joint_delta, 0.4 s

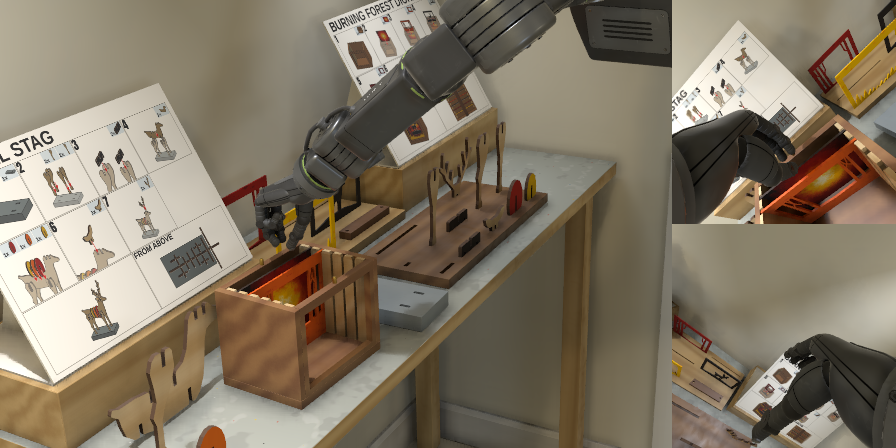R joints 126 27 -100 112 -95 81 -94, 473 -25 519, 0 0 -100, 100 0 0, 81, tips 13 -10 103, 18 89 104, 3 89 105, -11 90 102, -24 88 86. L joints 79 100 -119 113 19 -15 66, 389 464 187, 15 0 -99, -99 1 -15, 8, tips 12 -29 104, 20 -50 105, 5 -50 105, -9 -34 55, -18 -33 50. Torso joints 880. Base. Camera -469 1533 763, 54 -75 -38, -82 -57 -5

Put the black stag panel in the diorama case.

L482461568579569368483509t501505500i500495500m500496500r500500500l500500500 B500500500
